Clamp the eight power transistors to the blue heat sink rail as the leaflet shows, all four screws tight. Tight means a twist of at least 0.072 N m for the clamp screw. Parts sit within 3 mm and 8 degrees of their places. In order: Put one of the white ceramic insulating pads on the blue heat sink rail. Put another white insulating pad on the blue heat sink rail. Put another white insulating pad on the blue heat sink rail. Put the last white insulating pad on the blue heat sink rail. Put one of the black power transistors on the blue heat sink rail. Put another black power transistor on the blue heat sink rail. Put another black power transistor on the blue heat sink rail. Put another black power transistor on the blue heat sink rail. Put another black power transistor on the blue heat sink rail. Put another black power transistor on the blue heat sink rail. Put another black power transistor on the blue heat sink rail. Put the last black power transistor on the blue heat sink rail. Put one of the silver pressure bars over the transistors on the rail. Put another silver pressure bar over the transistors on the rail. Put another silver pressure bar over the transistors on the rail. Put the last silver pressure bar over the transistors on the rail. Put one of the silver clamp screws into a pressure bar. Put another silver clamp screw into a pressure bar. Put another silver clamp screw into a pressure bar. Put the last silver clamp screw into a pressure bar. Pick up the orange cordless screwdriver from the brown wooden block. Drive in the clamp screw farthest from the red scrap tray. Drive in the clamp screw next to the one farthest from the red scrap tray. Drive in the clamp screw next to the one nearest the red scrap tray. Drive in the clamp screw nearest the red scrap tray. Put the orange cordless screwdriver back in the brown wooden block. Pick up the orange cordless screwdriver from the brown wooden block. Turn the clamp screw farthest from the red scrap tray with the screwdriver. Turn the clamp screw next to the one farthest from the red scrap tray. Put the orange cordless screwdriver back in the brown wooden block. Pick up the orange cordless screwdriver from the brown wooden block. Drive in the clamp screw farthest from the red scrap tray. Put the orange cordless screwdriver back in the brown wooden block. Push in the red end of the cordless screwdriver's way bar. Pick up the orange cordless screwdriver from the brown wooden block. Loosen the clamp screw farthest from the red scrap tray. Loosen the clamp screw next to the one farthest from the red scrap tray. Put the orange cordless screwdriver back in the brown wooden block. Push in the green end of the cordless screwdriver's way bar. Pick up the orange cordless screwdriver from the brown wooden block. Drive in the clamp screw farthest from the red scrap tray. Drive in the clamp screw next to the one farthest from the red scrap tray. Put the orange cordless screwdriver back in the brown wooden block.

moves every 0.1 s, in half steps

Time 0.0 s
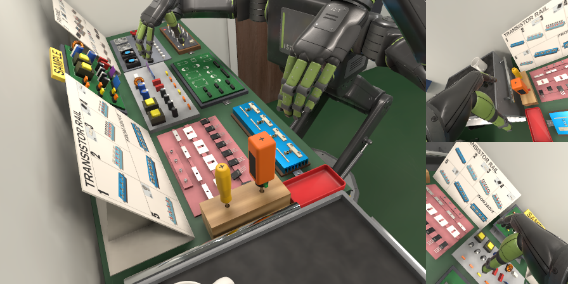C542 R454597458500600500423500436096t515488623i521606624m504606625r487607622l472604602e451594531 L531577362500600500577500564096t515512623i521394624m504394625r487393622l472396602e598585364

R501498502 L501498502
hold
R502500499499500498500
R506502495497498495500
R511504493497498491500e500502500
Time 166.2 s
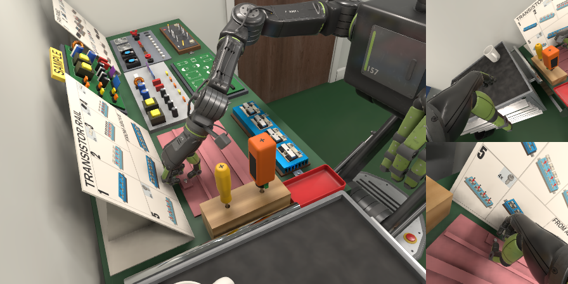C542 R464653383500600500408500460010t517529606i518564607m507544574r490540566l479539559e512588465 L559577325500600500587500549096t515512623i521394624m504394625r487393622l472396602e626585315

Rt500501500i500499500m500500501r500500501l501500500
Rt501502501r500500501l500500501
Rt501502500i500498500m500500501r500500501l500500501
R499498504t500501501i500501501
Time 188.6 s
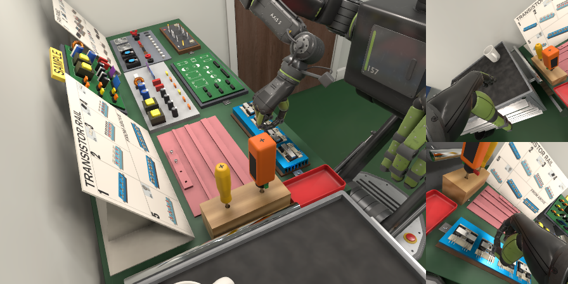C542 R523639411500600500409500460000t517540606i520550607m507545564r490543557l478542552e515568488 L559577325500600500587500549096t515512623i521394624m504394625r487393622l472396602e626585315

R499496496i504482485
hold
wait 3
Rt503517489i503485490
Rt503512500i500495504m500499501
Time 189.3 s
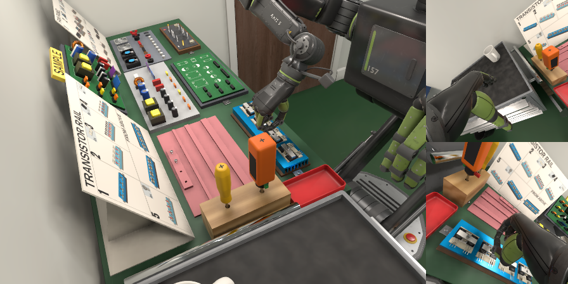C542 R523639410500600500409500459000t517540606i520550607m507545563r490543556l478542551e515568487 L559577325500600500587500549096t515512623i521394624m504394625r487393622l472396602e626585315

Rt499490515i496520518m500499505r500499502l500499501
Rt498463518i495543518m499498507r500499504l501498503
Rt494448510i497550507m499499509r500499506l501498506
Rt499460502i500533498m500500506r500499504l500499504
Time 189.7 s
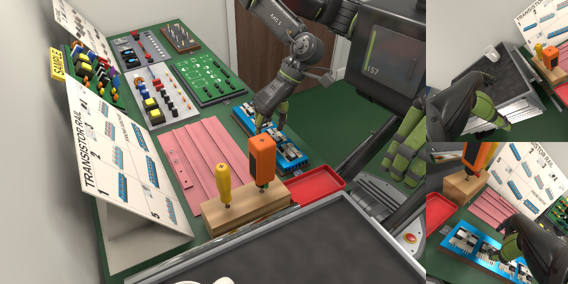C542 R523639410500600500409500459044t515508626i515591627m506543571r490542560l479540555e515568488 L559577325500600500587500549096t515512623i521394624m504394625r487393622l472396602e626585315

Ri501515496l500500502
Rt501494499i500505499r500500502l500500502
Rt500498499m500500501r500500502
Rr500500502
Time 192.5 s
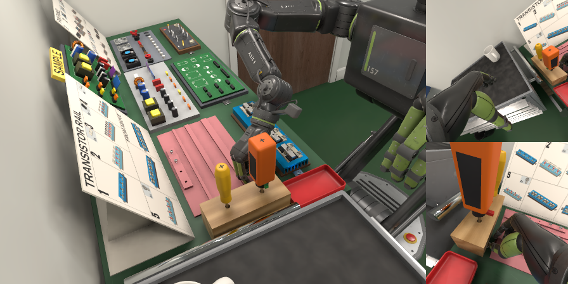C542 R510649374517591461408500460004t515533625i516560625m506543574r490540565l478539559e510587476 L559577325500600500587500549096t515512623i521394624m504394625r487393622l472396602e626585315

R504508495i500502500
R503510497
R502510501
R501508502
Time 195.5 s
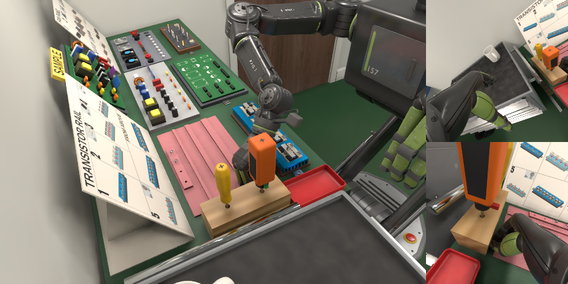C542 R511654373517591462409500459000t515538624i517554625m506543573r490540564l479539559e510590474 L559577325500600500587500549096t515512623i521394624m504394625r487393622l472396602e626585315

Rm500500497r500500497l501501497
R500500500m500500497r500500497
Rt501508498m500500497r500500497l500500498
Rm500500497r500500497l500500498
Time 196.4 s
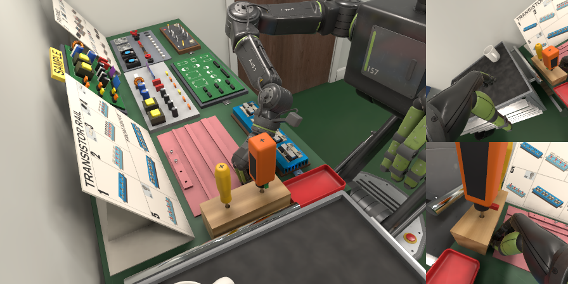C542 R510653373517591462409501459000t516543623i517552624m506544566r490541558l478541553e510590474 L559577325500600500587500549096t515512623i521394624m504394625r487393622l472396602e626585315

R499488504t501504499m500501499
R501490504t500502500i500498500
R501492504t500501500m500500501r499500501l501499501
Rt500501501i500498501m500499510r500499508l501498507
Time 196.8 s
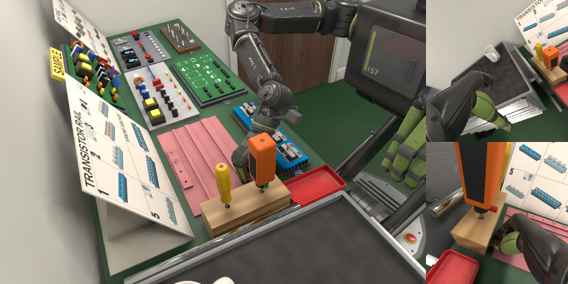C542 R510652373517591462409500459000t515542624i517553625m506544566r490541559l479541554e510589475 L559577325500600500587500549096t515512623i521394624m504394625r487393622l472396602e626585315

Rt500503499i500498499m500499509
Rt500508497i501493497m500500503r500500502l500500502
R505498504t501506498i501495498r500500499l500500499
R510496507t501497500i500502500m500500499r499500500l500500499
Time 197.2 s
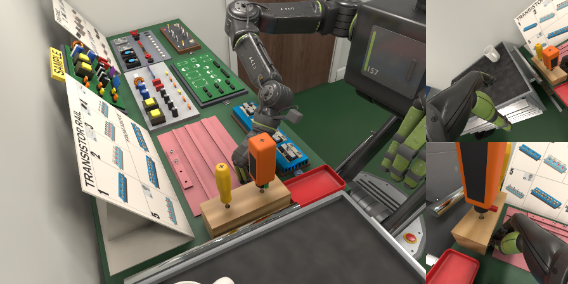C542 R511652373517591462409500459000t515542624i517553625m507544571r490541563l479540558e510589475 L559577325500600500587500549096t515512623i521394624m504394625r487393622l472396602e626585315

R517494507498500501500t500488500i499511500m500500502r500500502l500500501
R517494505t500485500i498513500m500500503l500500502e501494496
R513496504r500500502
R507498504
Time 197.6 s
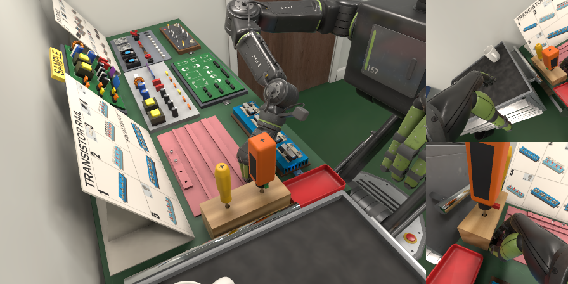C542 R514651374517591461409499459012t515528624i515566625m507544574r490541566l478540559e510588475 L559577325500600500587500549096t515512623i521394624m504394625r487393622l472396602e626585315

Ri500502500
hold
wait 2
R502500501
R504502501501502498500
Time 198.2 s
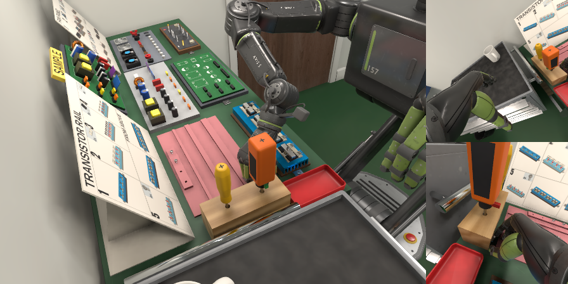C542 R514652374517591461409500459014t515527624i515567625m507544574r490541566l478540560e510588475 L559577325500600500587500549096t515512623i521394624m504394625r487393622l472396602e626585315

R501504502
R501504502
hold
hold
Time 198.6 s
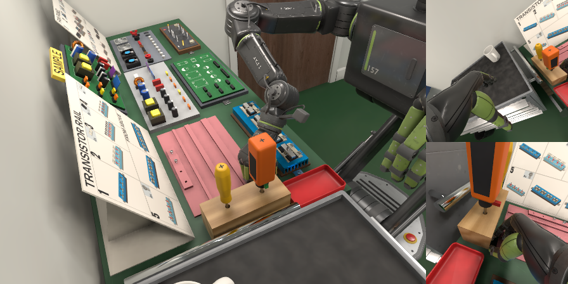C542 R514652374517591461408500460014t515527624i515567625m507544574r490541566l478540560e510589475 L559577325500600500587500549096t515512623i521394624m504394625r487393622l472396602e626585315

R505498504
R506498506
R508498507
R511500505
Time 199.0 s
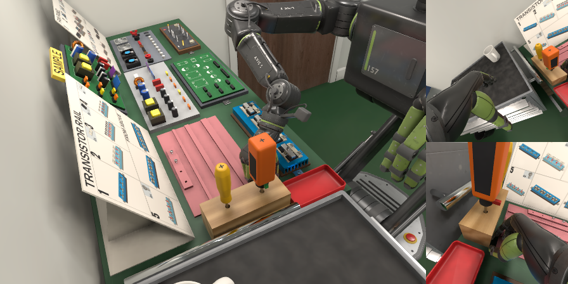C542 R515652375517591461408500460014t515526624i515568625m507544574r490541566l478540560e510589475 L559577325500600500587500549096t515512623i521394624m504394625r487393622l472396602e626585315

R509500505i500499500
R508500507i500497500
hold
R503498503
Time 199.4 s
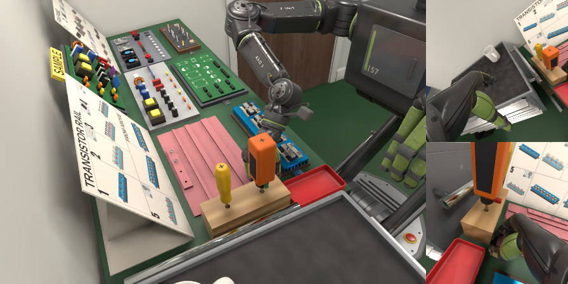C542 R516652375517591461408500460014t515526624i515567626m507544574r490541566l478540560e510589475 L559577325500600500587500549096t515512623i521394624m504394625r487393622l472396602e626585315

hold
hold
R503500503i500498499
R505502504
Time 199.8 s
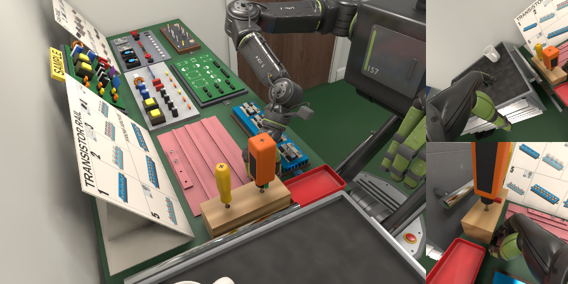C542 R517652376517591461408500460014t515526624i515567625m507544574r490541566l478540560e510589475 L559577325500600500587500549096t515512623i521394624m504394625r487393622l472396602e626585315

R509502505
R513502506
R515500507
R517500505i500496499
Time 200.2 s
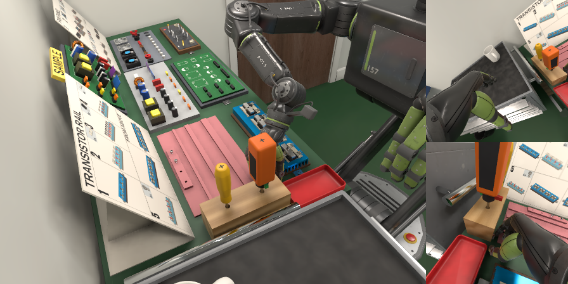C542 R519652376517591461408500460014t515526624i515568625m507544574r490541566l478540560e510589476 L559577325500600500587500549096t515512623i521394624m504394625r487393622l472396602e626585315

R515500505i500497500
R513500506
Ri501495499
Ri501494499
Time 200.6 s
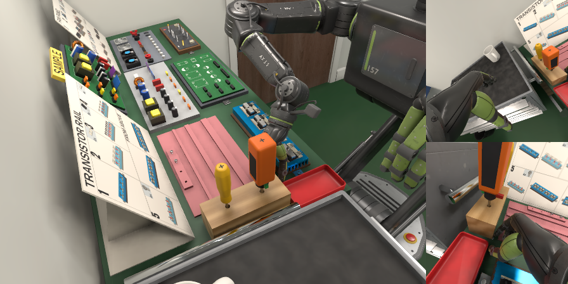C542 R521652377517591461408500460014t515526624i515567625m507544574r490541566l478540560e510589476 L559577325500600500587500549096t515512623i521394624m504394625r487393622l472396602e626585315

R504500501
Ri500497500
hold
R506500500
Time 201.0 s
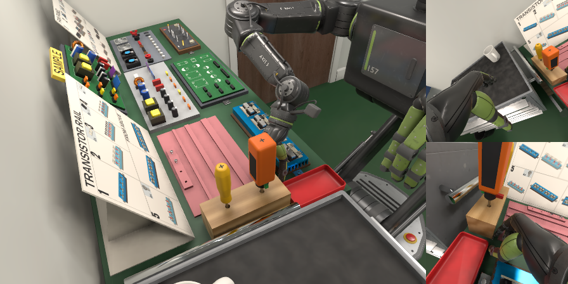C542 R521652377517591461408500461014t515526624i515567626m507544574r490541566l478540560e510589476 L559577325500600500587500549096t515512623i521394624m504394625r487393622l472396602e626585315

hold
R510500501
R512500502i501496499
R516500503e501496496
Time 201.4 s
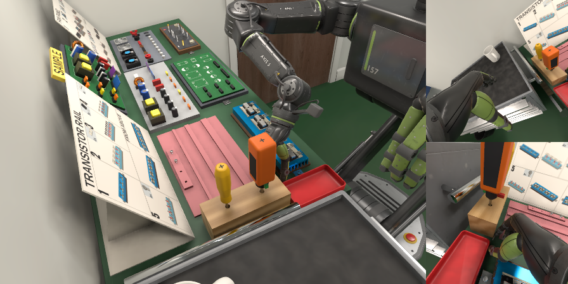C542 R522652377517591461408500460014t515526624i515566625m507544574r490541566l478540560e510589475 L559577325500600500587500549096t515512623i521394624m504394625r487393622l472396602e626585315

R514500502i501497499e502494494
R514500502
R513500504i500499500
R514500502
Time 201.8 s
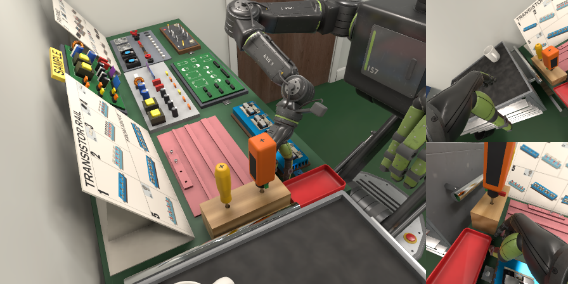C542 R525652378517591461408500460013t515526624i515566625m507544574r490541566l478540560e510589475 L559577325500600500587500549096t515512623i521394624m504394625r487393622l472396602e626585315

R512502502i500498500
R508500502
Ri500500501
Ri500499500
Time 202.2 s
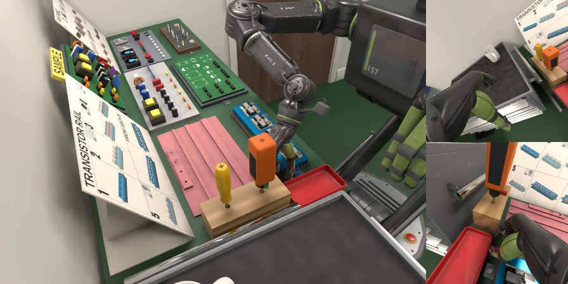C542 R526652378517591461408500460014t515526624i515566626m507544574r490541566l478540560e510589474 L559577325500600500587500549096t515512623i521394624m504394625r487393622l472396602e626585315

R502502501
Ri500499499
hold
R501502504
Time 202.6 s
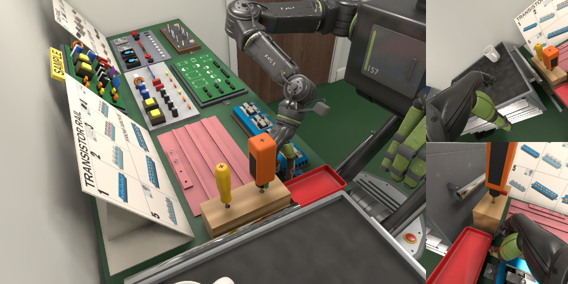C542 R525652378517591461408500460014t515526624i515566625m507544574r490541566l478540560e510589474 L559577325500600500587500549096t515512623i521394624m504394625r487393622l472396602e626585315

R500500506
R500500508i500500501
R499502510i500500501
R497502510i500499500
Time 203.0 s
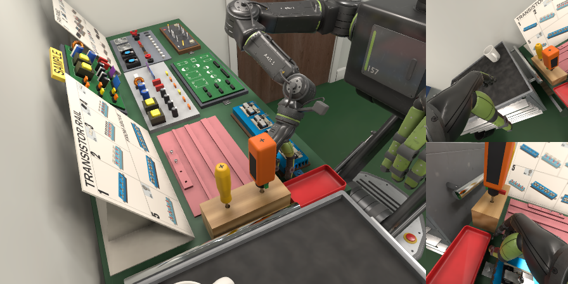C542 R525652379517590461408500460014t515526624i515567626m507544574r490541566l478540560e510589476 L559577325500600500587500549096t515512623i521394624m504394625r487393622l472396602e626585315

R497502510i500499499
R498496506
R499490502
R500488500i500501500
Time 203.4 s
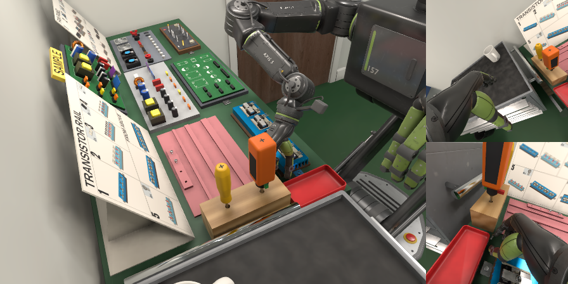C542 R525652380517591461408501460013t515526624i515566625m507544574r490541566l478540560e510589476 L559577324500600500587500549096t515512623i521394624m504394625r487393622l472396602e626585315

R501490498
R501494496
R501496496
hold
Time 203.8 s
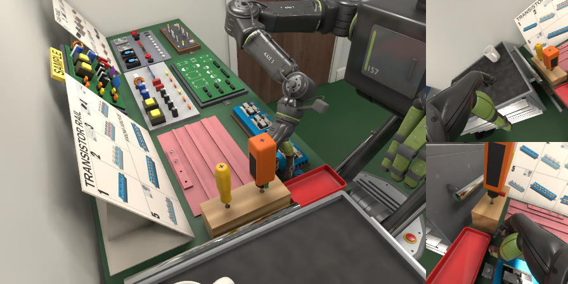C542 R525651379517591461408500460014t515526624i516567625m507544574r490541566l478540560e510588476 L559577325500600500587500549096t515512623i521394624m504394625r487393622l472396602e626585315

hold
R501498502
hold
R501496502
R501488504499500502500
R500476506499498502500
R500466508e503476511
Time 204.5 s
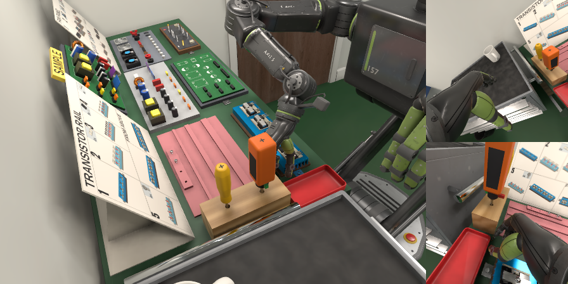C542 R525649379517591461408500460014t515526624i516567625m507544574r490541566l478540560e510587476 L559577325500600500587500549096t515512623i521394624m504394625r487393622l472396602e626585315

R500464513e505472512
R501478511
hold
hold
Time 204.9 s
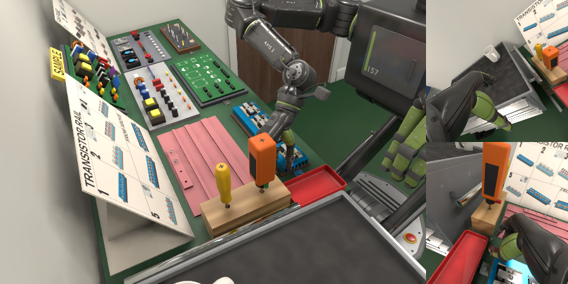C542 R525644381517591461409500459014t515526624i516567625m507544574r490541566l478540560e510583478 L559577325500600500587500549096t515512623i521394624m504394625r487393622l472396602e626585315

hold
hold
Rt504502501i499504501m500500501
Rt528515497i499521501m499502517r500499504l500499501
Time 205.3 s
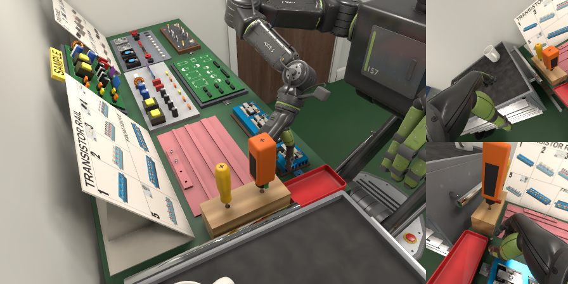C542 R525644380517591461409500459014t518528625i515570626m507544576r490540566l478540560e510583478 L559577325500600500587500549096t515512623i521394624m504394625r487393622l472396602e625585315

Rt546534485i501550491m497527544r499509534l500500516
Rt544550468i508561479m495579543r494551553l493521540
Rt519556458i509547476m499604506r493595530l482565536
Rt494546463i508523484r494587499l481576510
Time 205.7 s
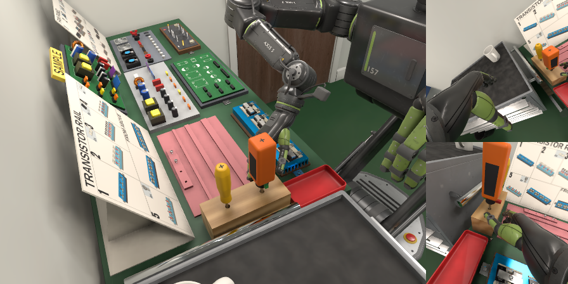C542 R525644380517591461409500459034t570586587i522635605m503636616r484613619l466582606e510583478 L559577325500600500587500549096t515512623i521394624m504394625r487393622l472396602e626585315

Rt491525479i505509492r498547482l488555487
Rt494507495i502500501m501506495l498520488
Rt500492507i495478517m500483512r501493504
Rt494478514i491445527m499429519r502455516l503479512
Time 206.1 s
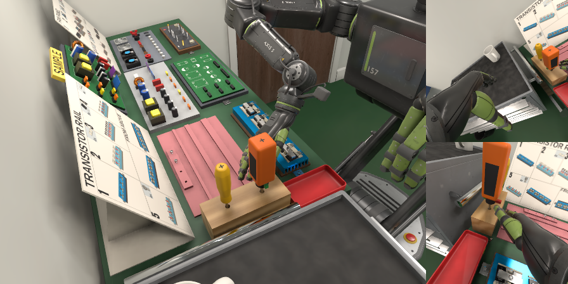C542 R525644380517591461409500459020t560597580i522625614m504638614r484631609l460617592e510583478 L559577325500600500587500549096t515512623i521394624m504394625r487393622l472396602e626585315

Rt482466512i493422519m501401486r505414496l510443510
Rt469458501i498434505m503421458r506418459l516426479
Rt470464492m502466458r505454448l512448457
Rt480477493i501488497m501493481l509481465
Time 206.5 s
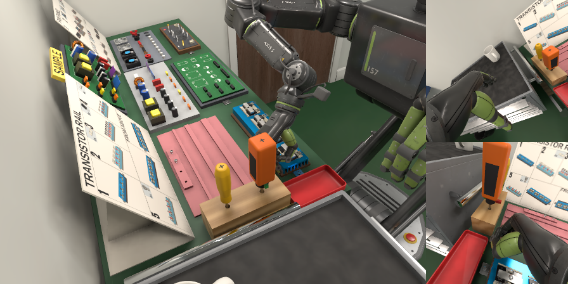C542 R525644380517591461409500459000t528550585i517551625m506544581r490540572l476538568e510583478 L559577325500600500587500549096t515512623i521394624m504394625r487393622l472396602e626585315

Ri500496499m500498493
Rt497498498i499500500m500500495r500500497l501500495
R500500500498502506500t498499498i500499500l500501496
R497506497497504516500t499499499
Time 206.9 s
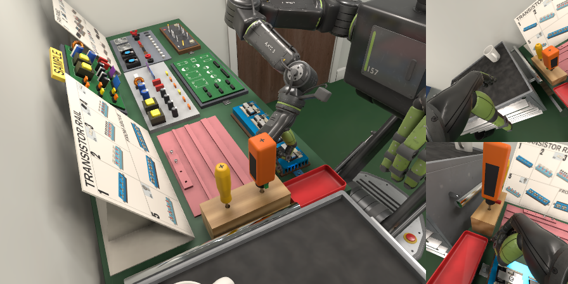C542 R525644380513591461408496460000t521545581i517549625m506543575r490540566l477538560e511583478 L559577325500600500587500549096t515512623i521394624m504394625r487393622l472396602e626585315

R496512493495506524500
R497514491494506525500i500499500
R497514491494506525500
R496512493494506525500
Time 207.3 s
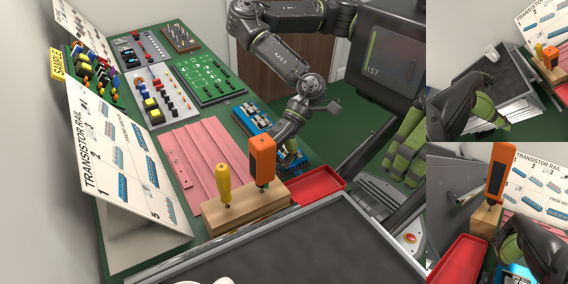C542 R523648378494590457409478465000t521544580i517547624m506544574r490540566l477539559e511587471 L559577324500600500587500549096t515512623i521394624m504394625r487393622l472396602e626585315

R498514493496504520500
R498520493497502510500e502512480
R497516495
hold
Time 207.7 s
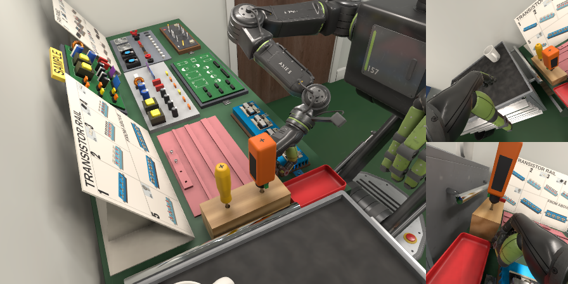C542 R522652376488589456410471467000t521544581i517547624m506544574r490540566l477539559e512589466 L559577325500600500587500549096t515512623i521394624m504394625r487393622l472396602e626585315

hold
hold
R499500502
R498504501
R499506504
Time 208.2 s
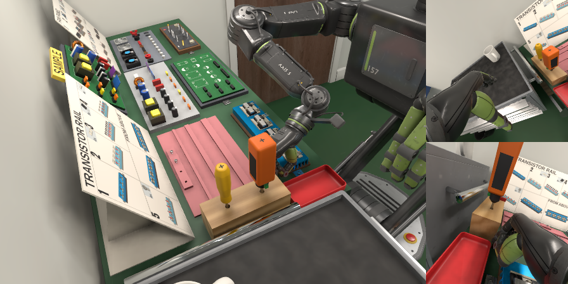C542 R522652376488589456410471467000t521544581i517547624m506544574r490540566l477539559e512590466 L559577325500600500587500549096t515512623i521394624m504394625r487393622l472396602e626585315

R501504504501502498500
R501502504500506494500
R500498506500512487500
R500498508500516485500
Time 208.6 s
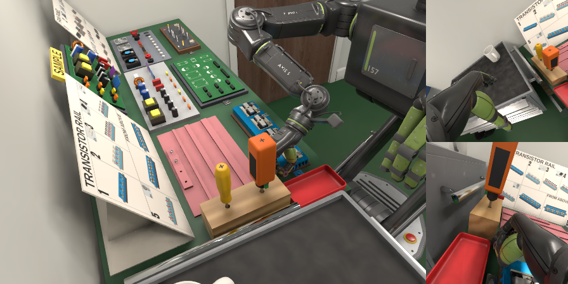C542 R522653377491590456407477473000t521544581i517547624m506544574r490540566l477539559e511591466 L559577325500600500587500549096t515512623i521394624m504394625r487393622l472396602e626585315

R500498508500518485500
R500498506500516485500i499502501
R498498506502516486500e501494496
R500498506502516486500
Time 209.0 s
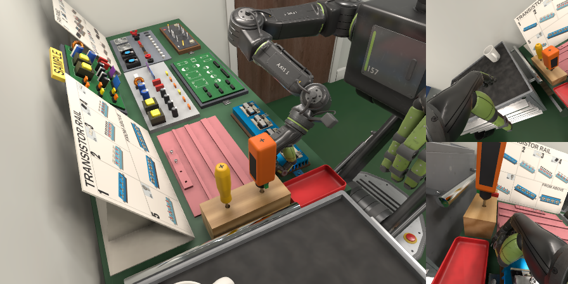C542 R521653378495591458402488484000t521544581i517548625m506544574r490540566l477539559e512591465 L559577325500600500587500549096t515512623i521394624m504394625r487393622l472396602e626585315

R502498507502516486500
R500500508502518486500i500499500
R500500508502516486500
R502500509502516486500
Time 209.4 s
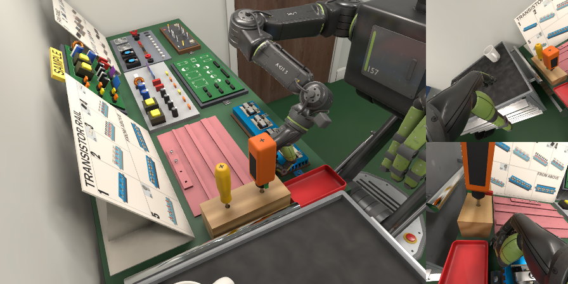C542 R522653379501592460400500499000t521544581i517547624m506544574r490540566l477539559e512592465 L559577325500600500587500549096t515512623i521394624m504394625r487393622l472396602e625585315

R502500507502516486500
R501496504500510492500
R501492504i500501500
R498488506
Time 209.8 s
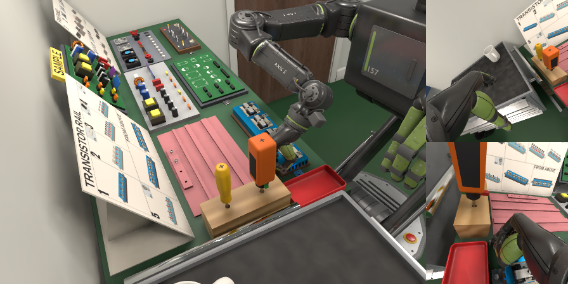C542 R522652380502592460400504503000t521544580i518546624m506544574r490540566l477539559e512592464 L559577325500600500587500549096t515512623i521394624m504394625r487393622l472396602e625585315

R496486507
R496488505
Ri500502501
hold
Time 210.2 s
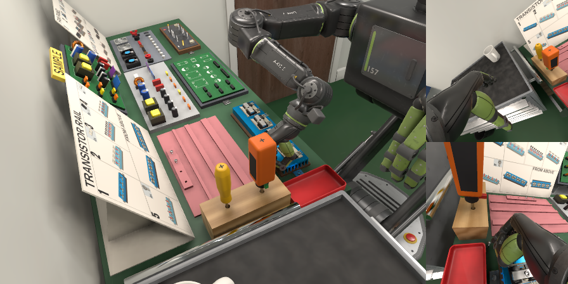C542 R521651380502592460400504503000t521544580i518546624m506544574r490540566l477539559e512592466 L559577325500600500587500549096t515512623i521394624m504394625r487393622l472396602e626585315

hold
R504500493500490508500
R507500485499480516500e503494490
R507502485500476521500e507490485
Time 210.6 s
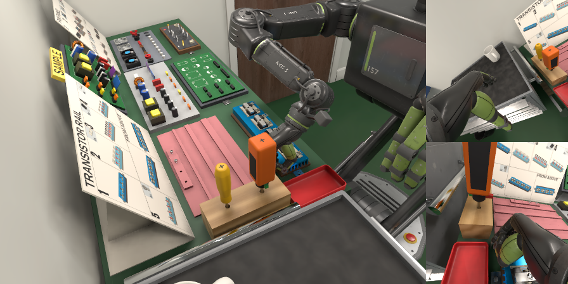C542 R522651378499592460400496494000t521544580i518547624m506544574r490540566l477539559e512591464 L559577325500600500587500549096t515512623i521394624m504394625r487393622l472396602e626585315

R505504485501478519500
R504504493500488513500
R500500500501496504500
hold
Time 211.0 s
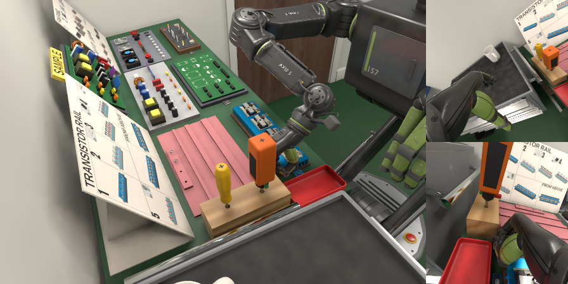C542 R522652376495592461402489485000t521544580i518547624m506544574r490540566l477539559e513590463 L559577325500600500587500549096t515512623i521394624m504394625r487393622l472396602e625585315

hold
R501500502498502499500
R501502502
R501504504
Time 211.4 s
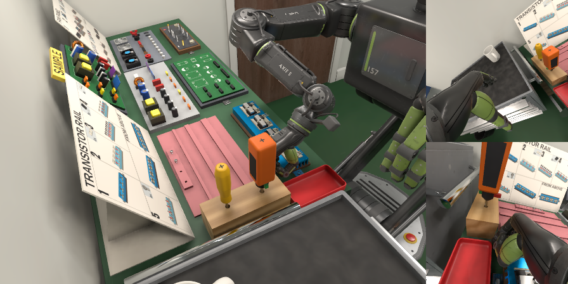C542 R522653376495592460402489486000t521544580i518547624m506544574r490540566l477539559e513591463 L559577325500600500587500549096t515512623i521394624m504394625r487393622l472396602e625585315

hold
R500500508501504496500
R499498510504508493500
R498496512504512493500
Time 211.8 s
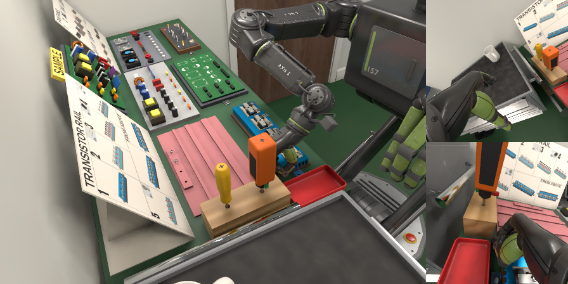C542 R522653378497593462401492490000t521544580i518547624m506544574r490540566l477539559e512591463 L559577325500600500587500549096t515512623i521394624m504394625r487393622l472396602e625585315

R501496511504512493500
R503496511505512491500
R503496511507512492500i499501500
R503498511506510494500
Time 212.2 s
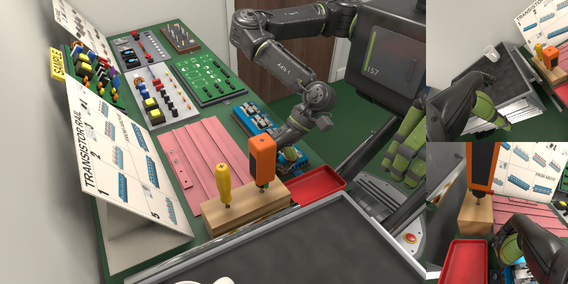C542 R522653380499594466400498499000t521544580i517547624m506544574r490540566l477539559e513591462 L559577325500600500587500549096t515512623i521394624m504394625r487393622l472396602e625585315

R502500513504510493500
R505500512505512491500
R505502512506512494500
R504498507
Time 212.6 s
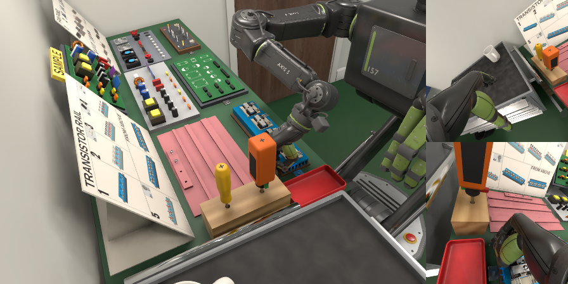C542 R523653382501595470400503507000t521544580i518546624m506544574r490540566l477539559e513591461 L559577325500600500587500549096t515512623i521394624m504394625r487393622l472396602e625585315

R503496503501502498500
R502490501i499503501
R502488501i500502501
R501490502
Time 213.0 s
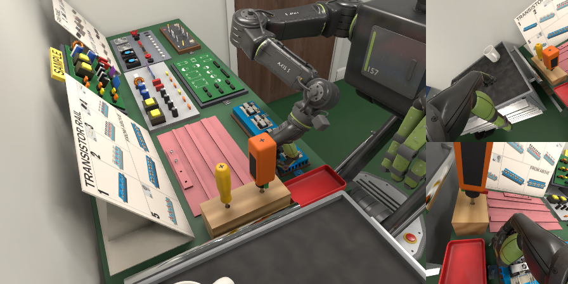C542 R523651382501595470400504507000t521544580i517548625m506544574r490540566l477539559e513590461 L559577325500600500587500549096t515512623i521394624m504394625r487393622l472396602e625585315

hold
hold
R499498502
R499498502502496501500e500494500
R499500498503484503500e501486502
